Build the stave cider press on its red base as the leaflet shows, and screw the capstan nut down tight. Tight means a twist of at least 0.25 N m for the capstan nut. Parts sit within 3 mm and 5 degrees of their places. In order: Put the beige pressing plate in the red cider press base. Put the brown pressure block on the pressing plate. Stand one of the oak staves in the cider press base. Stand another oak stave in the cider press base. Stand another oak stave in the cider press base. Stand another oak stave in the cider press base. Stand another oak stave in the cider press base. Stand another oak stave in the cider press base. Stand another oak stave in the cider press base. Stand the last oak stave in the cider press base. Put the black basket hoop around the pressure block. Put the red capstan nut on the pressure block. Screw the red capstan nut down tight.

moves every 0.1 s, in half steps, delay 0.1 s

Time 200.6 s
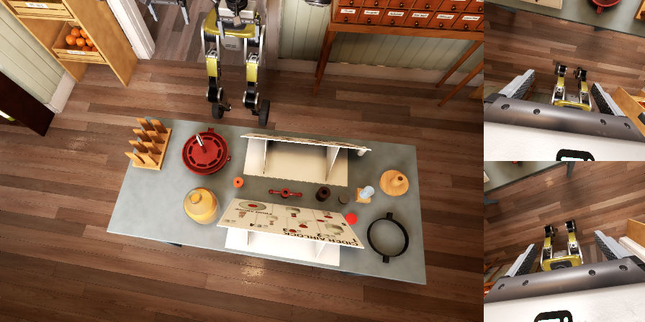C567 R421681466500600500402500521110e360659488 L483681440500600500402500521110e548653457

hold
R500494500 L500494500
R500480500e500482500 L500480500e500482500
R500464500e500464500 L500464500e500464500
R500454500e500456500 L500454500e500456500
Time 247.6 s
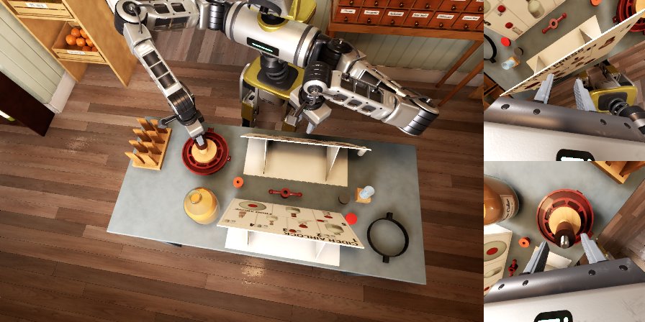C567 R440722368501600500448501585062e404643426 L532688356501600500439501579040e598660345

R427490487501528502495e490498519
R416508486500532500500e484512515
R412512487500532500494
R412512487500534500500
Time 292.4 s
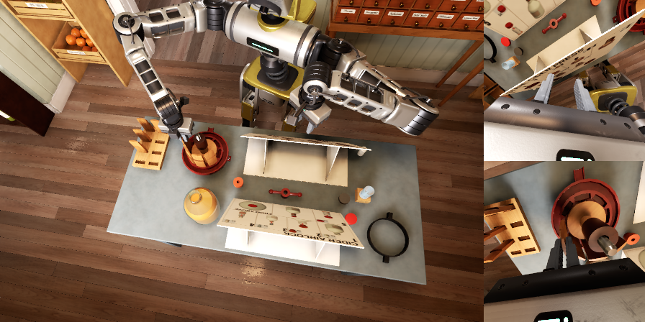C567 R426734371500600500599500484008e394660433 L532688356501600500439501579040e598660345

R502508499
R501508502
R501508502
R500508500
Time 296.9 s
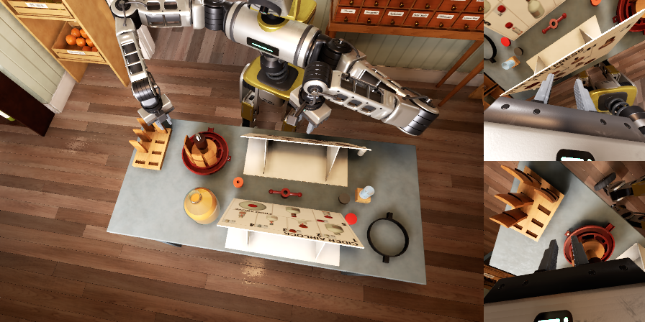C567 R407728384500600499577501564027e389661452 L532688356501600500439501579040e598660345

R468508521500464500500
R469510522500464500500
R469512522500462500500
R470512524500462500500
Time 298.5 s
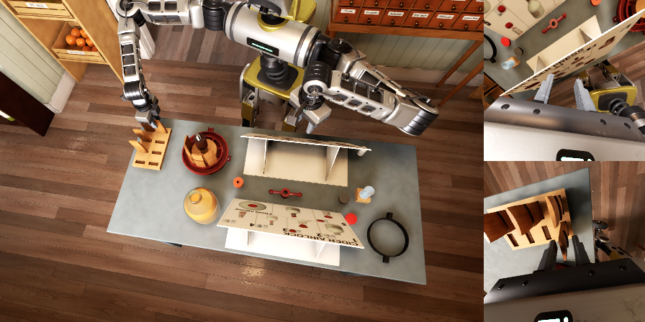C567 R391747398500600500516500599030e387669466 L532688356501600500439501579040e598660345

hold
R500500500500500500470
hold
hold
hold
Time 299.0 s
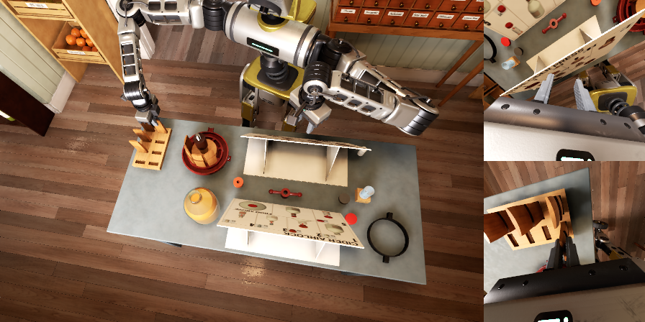C567 R391747398500600500516500599008e387669466 L532688356501600500439501579040e598660345

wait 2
R500484500
R500466500
R499446498
R500434497
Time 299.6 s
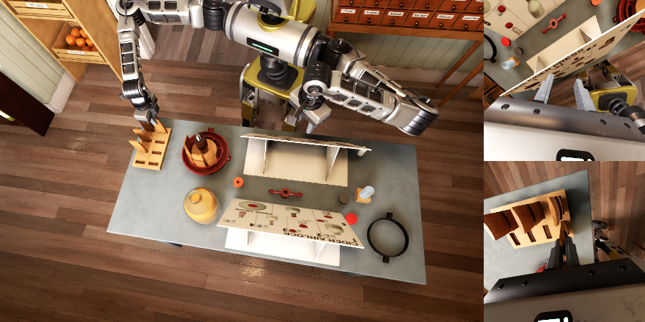C567 R390743397500600499516501599008e387668467 L532688356501600500439501579040e598660345

R512428496500496500500
R529436497500490500500
R556460493500480500500
R576486489502470499500e501482476
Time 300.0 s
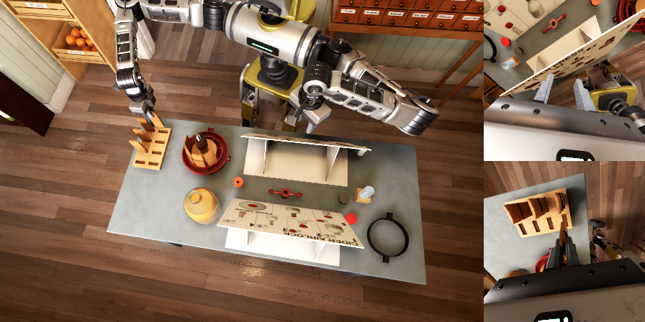C567 R393728397499600499512501599008e388665469 L532688356501600500439501579040e598660345

R570498487502466499500
R554502490500464500500
R545504492499464498500
R544504490499464498500
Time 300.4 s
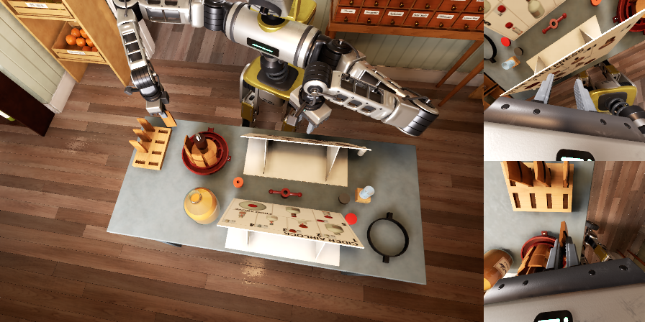C567 R408727394499600500488500599008e388662463 L532688356501600500439501579040e597661345

R544504490500464500500
R544504490500464500500
R542506489500464500500
R541508487500464500500
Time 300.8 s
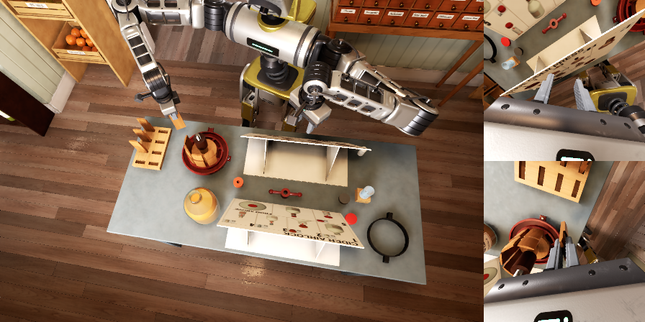C567 R417728392500600499461501592008e388662458 L532688356501600500439501579040e597660345

R542512479502472499500
R543518470502482499500
R539520466
R532518466497498500500e512496454
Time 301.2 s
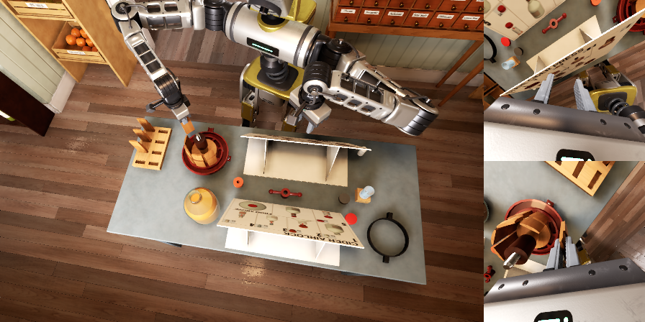C567 R427731388500600500442500582008e389662448 L532688356501600500439501579040e597660345

R521512472
R512508480
R507506489
hold
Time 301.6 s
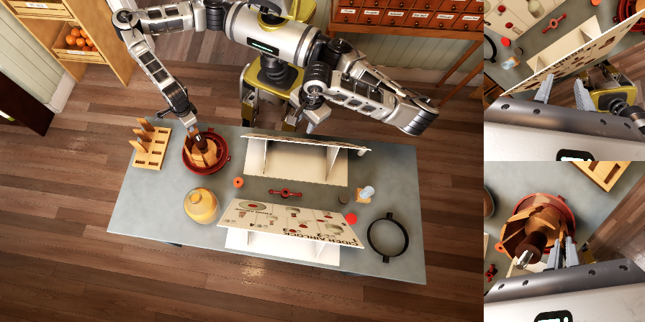C567 R432734381500600499442501581008e392662440 L532688356501600500439501579040e598660345

hold
hold
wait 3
R499502498501500502500
R497506497
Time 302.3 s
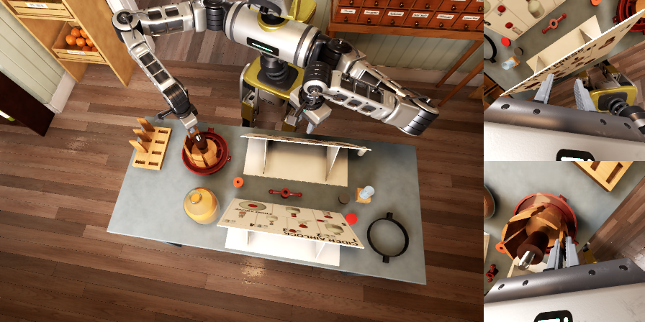C567 R432734381500600499442501581008e392662439 L532688356501600500439501579040e598660345

R497508497
R496510498501500502500
R497510500
R499508498
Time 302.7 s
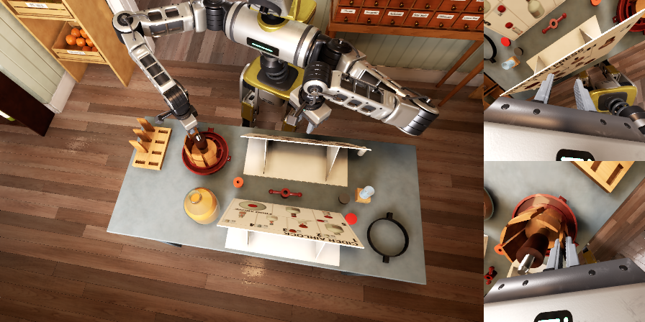C567 R431736381499600500442500581008e392663438 L532688356501600500439501579040e598660345

R500506500
R500506500
R500506500
R499508498
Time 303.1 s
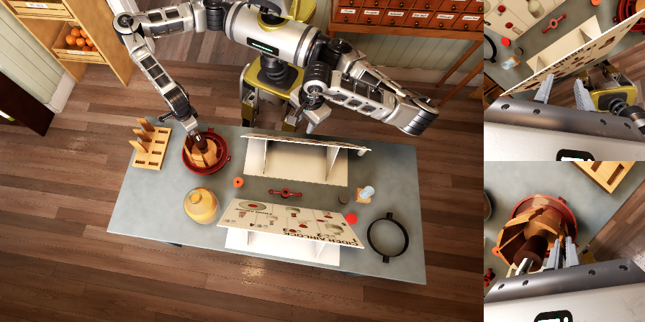C567 R431737381499600500442499581008e392663438 L532688356501600500439501579040e598660345

R499508498
R499508498
R499508498
R499508498
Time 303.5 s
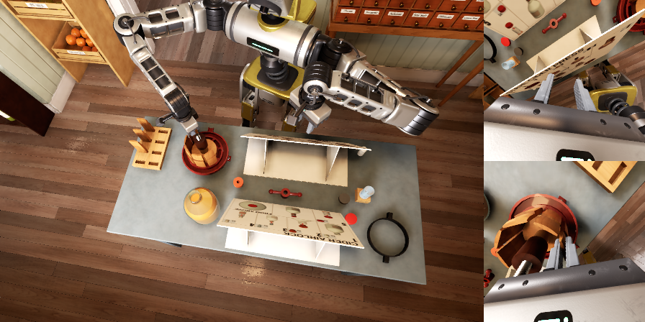C567 R431739380500600501442499581008e392664437 L532688356501600500439501579040e598660345

R499508498
R499508498
R498508501
R498508501
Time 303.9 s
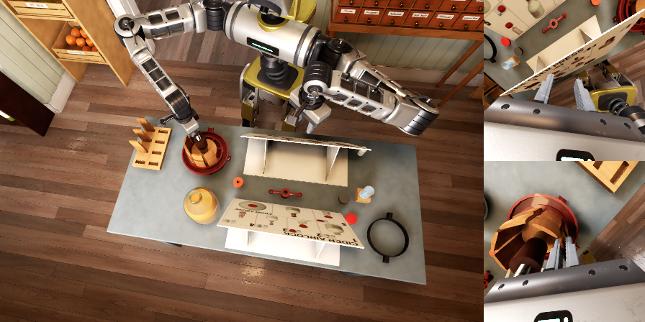C567 R431741380500600501442499581008e392665437 L532688356501600500439501579040e598660345

R498508501
R500500500
hold
hold
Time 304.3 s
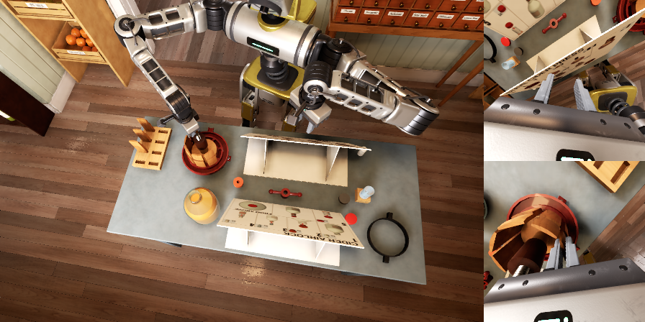C567 R431741380499600500442499581008e392665437 L532688356501600500439501579040e598660345

hold
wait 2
R498500501500500500516
hold
hold
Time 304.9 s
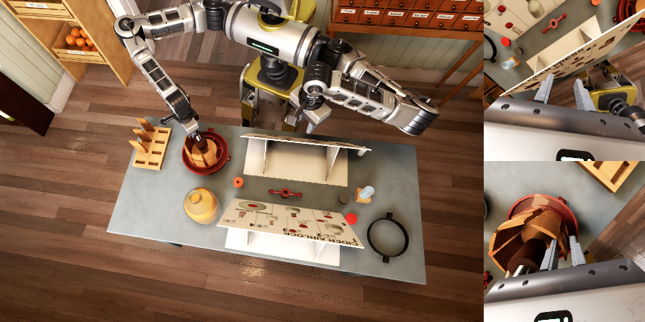C567 R431741381499600500442499581024e392665437 L532688356501600500439501579040e598660345

hold
R500484500
R498468501
R491454505500504500500
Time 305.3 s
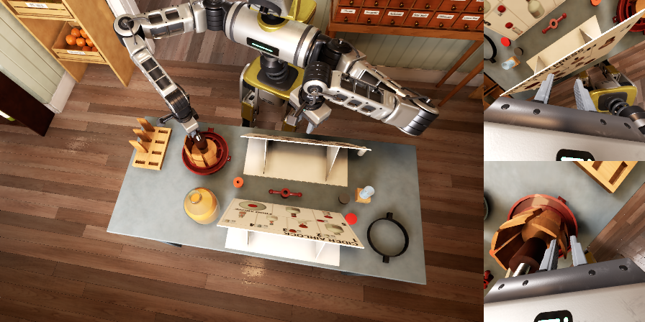C567 R431739381499600500442499581024e392665437 L532688356501600500439501579040e598660345

R478450508500510500503
R451462516500522500500
R428476525500532500500
R415484528500536500500
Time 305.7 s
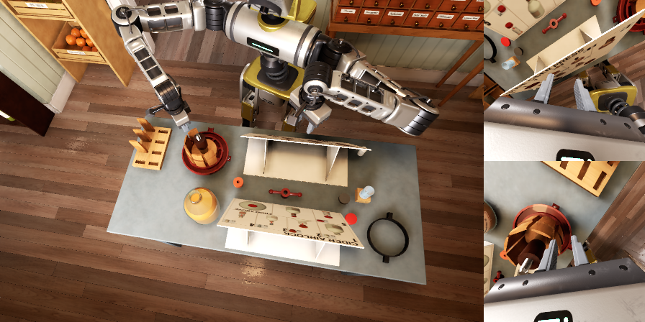C567 R424730384499600500452499588027e390661444 L532688356501600500439501579040e598660345

R413488529500536500500
R413494529500534500500e492504560
R413500529500534500503e496502555
R410508529500534500500
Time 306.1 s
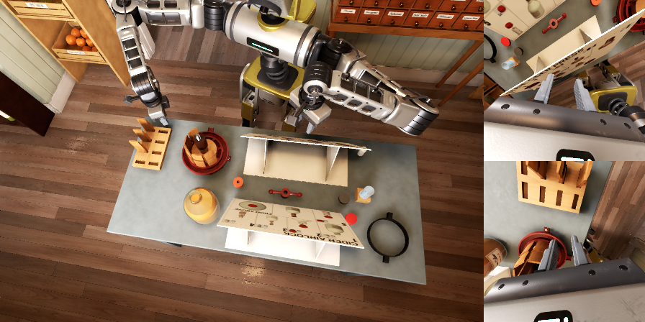C567 R404728390500600500477500597027e388663458 L532688356501600500439501579040e598660345

R411514526500534500500
R412520525500534500500
R416526524501532502500
R430536521501526502500
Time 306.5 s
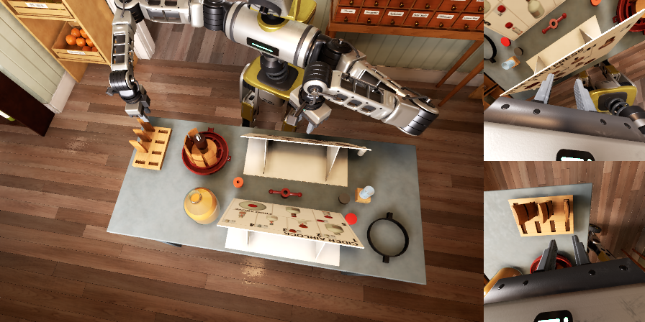C567 R385731396501600500503500600030e388665467 L532688356501600500439501579040e598660345

R447546517498520501500
R470552511498512501500
R490552503
R502540499
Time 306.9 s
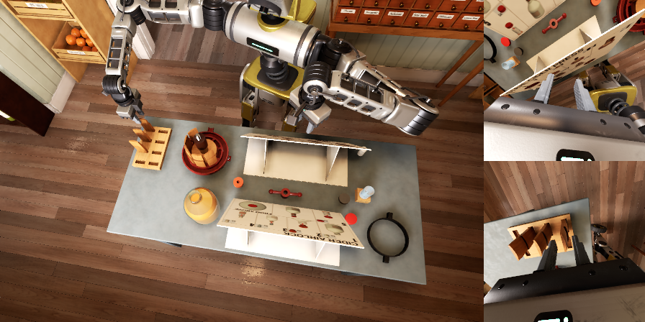C567 R375741400500600500516500599030e388669469 L532688356501600500439501579040e598660345

R502524499
R500512500
hold
hold
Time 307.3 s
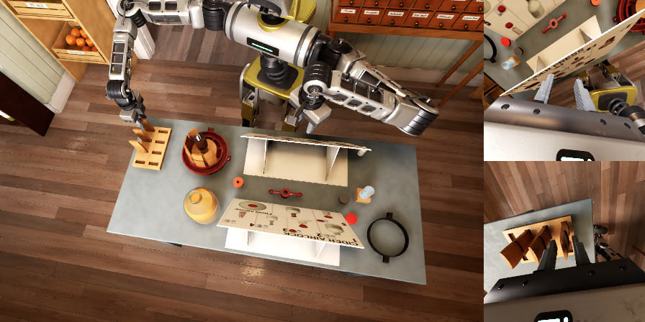C567 R376746399500600500515500599030e387671468 L532688356501600500439501579040e598660345

hold
R500498500500500500470
hold
R500500500
hold
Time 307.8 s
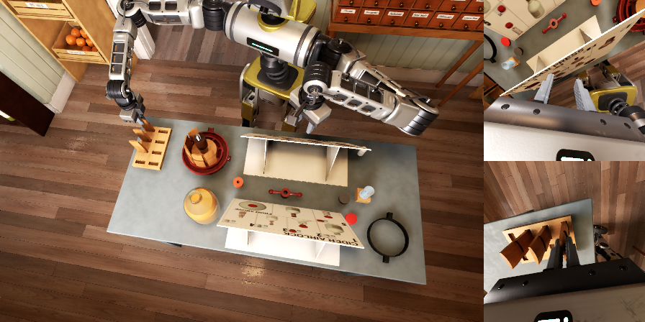C567 R376746399500600500515500599008e387670468 L532688356501600500439501579040e598660345

hold
hold
R500486500e501486502
R500468500e501484504
R500446500
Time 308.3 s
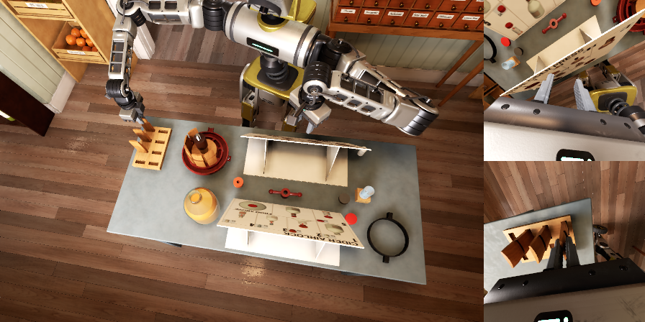C567 R376744399500600500515501599008e387669468 L532688356501600500439501579040e598660345

R505434503
R517430502
R531434500
R554458500
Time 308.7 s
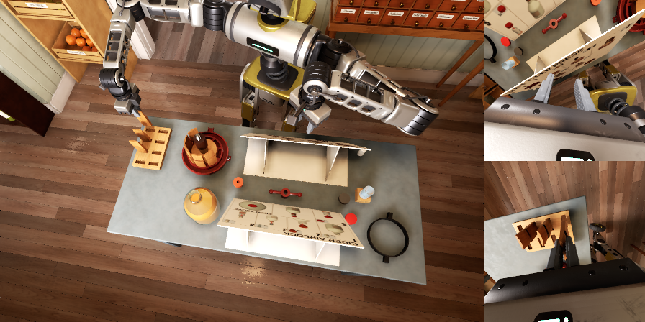C567 R378730400500600499515501599008e388666471 L532688356501600500439501579040e598660345

R576484498
R587498499
R588500498
R587500499e500486482
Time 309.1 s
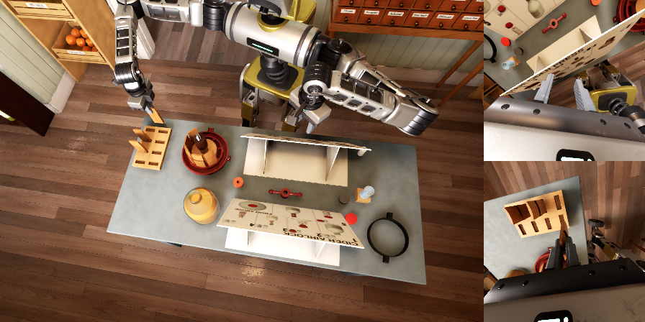C567 R395726399499600500515501599008e388665471 L532688356501600500439501579040e598660345

R587500499e501484473
R589500495
R592504493
R591506491
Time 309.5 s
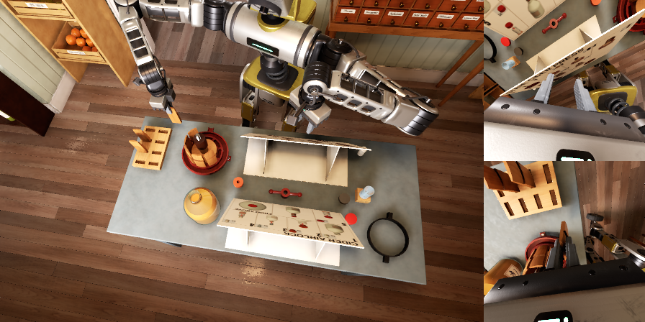C567 R414726398499600500515501599008e388663466 L532688356501600500439501579040e598660345

R588506488
R587508486
R584510486
R574512476e519488422
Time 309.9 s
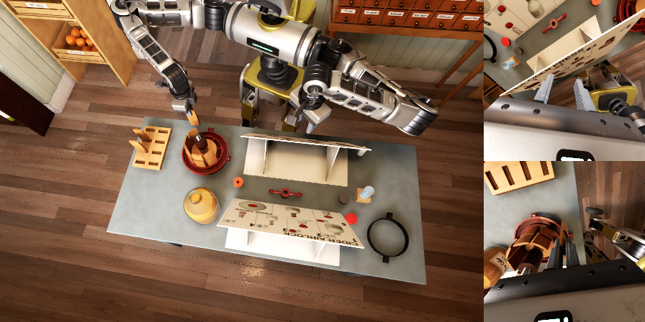C567 R433728396499600500515500599008e389661453 L532688356501600500439501579040e598660345

R560514466
R531518459
R507520458
R496516467
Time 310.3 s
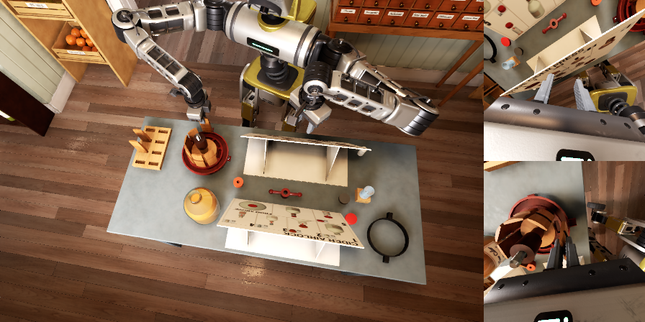C567 R444732388500600500515500599008e393660437 L532688356501600500439501579040e598660345

R497510477500500500500
R497504487
hold
hold
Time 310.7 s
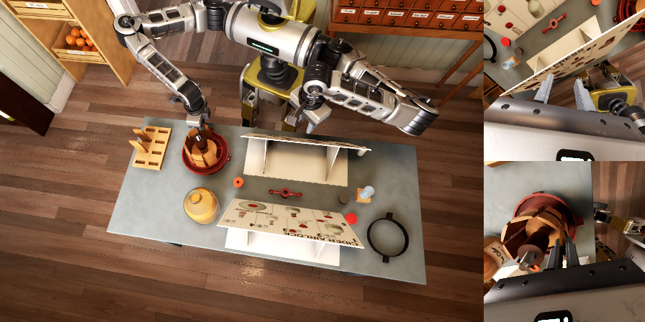C567 R443734384500600500515500599008e394661433 L532688356501600500439501579040e598660345

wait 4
R500502500
R499506498
R499508498500502500500
R500508500
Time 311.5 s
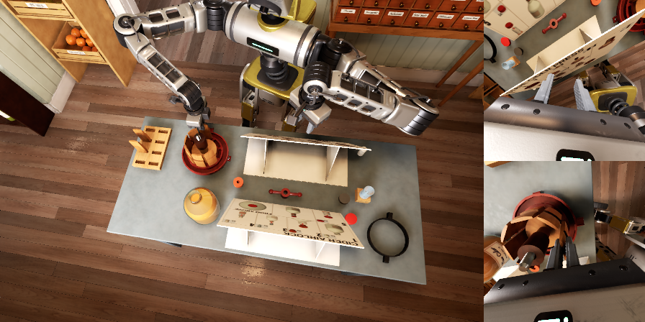C567 R443734384500600500515500599008e394661433 L532688356501600500439501579040e598660345

R498508501
R498508501
R500508500
R500506500
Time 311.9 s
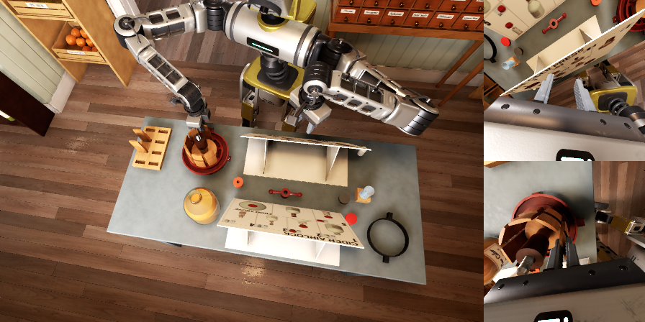C567 R443736384500600500516500599008e394662433 L532688356501600500439501579040e598660345

R500506500
R500508500
R499508498
R499508498
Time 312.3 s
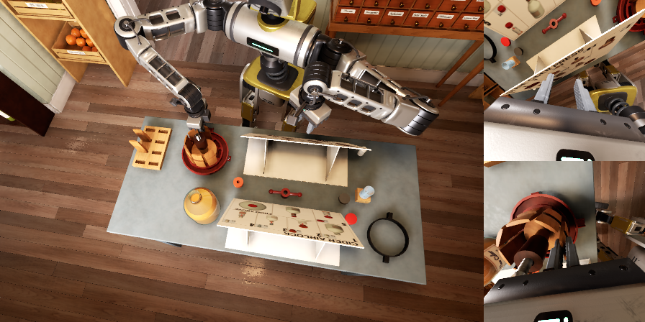C567 R443738384500600500516500599008e394663433 L532688356501600500439501579040e598660345

R500506500
R500506500
R500506500
R500508500
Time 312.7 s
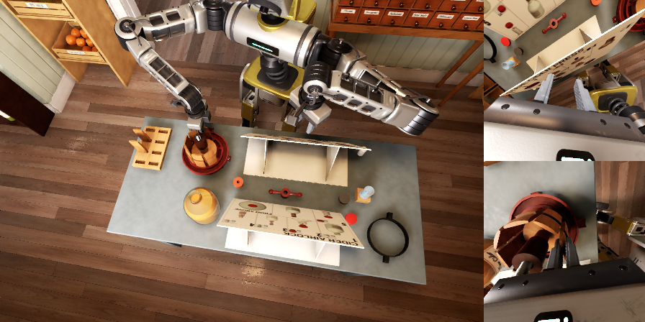C567 R443739384500600500516500599008e394664433 L532688356501600500439501579040e598660345

R500508500
R500508500
R500508500
R500500500
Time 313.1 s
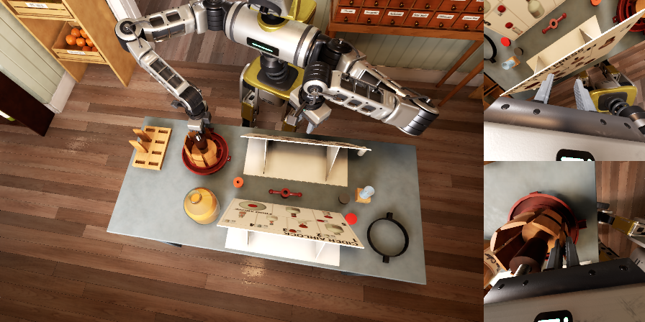C567 R443741383500600500516500599008e394665432 L532688356501600500439501579040e598660345

hold
hold
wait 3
R500500500500500500516
hold
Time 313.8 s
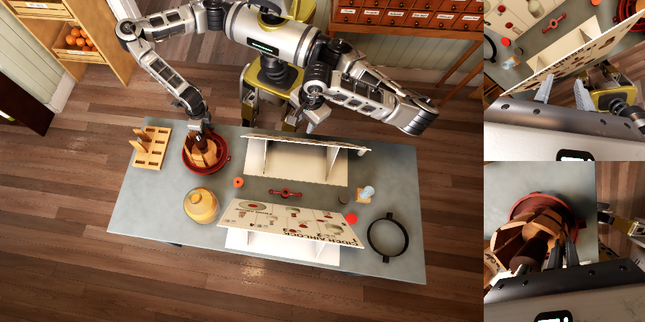C567 R443741383500600500516500599008e394665432 L532688356501600500439501579040e598660345

hold
hold
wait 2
R500484500
R497468500
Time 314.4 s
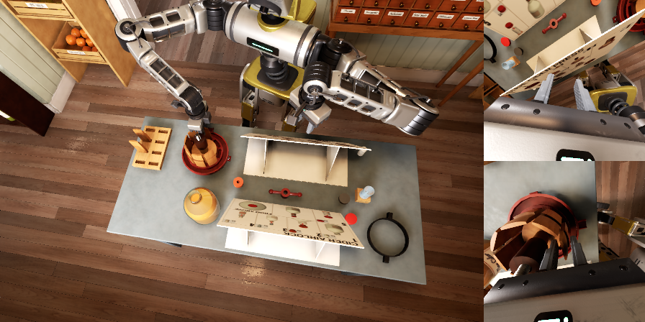C567 R443740384500600500516500599024e394665432 L532688356501600500439501579040e598660345

R487456500
R471452503500500500503
R445462508
R423476513
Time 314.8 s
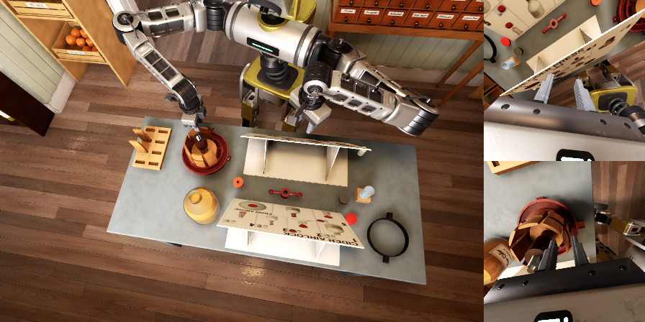C567 R438731384500600500516500599027e393661436 L532688356501600500439501579040e598660345

R412484512
R409488509
R410496506500500500500e491504549
R410506503500500500503e493506539
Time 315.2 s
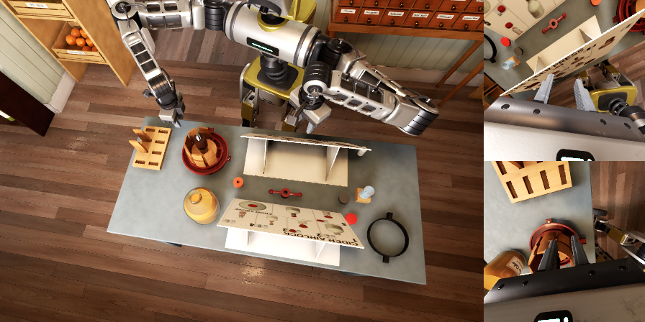C567 R419728387500600500516500599027e389662450 L532688356501600500439501579040e598660345

R409512502e496508529
R408514500
R408514500
R410512501
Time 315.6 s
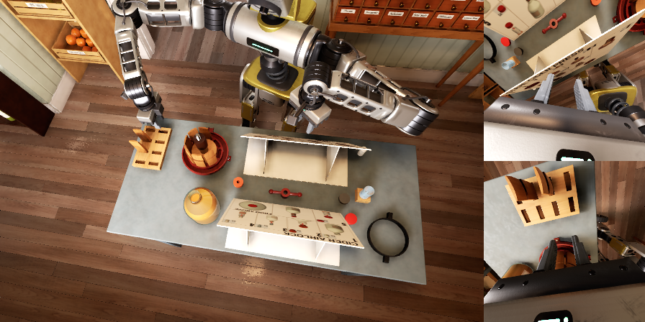C567 R399730387501600500516500599030e388663457 L532688356501600500439501579040e598660345

R412512499
R415514500
R428528500
R445544499
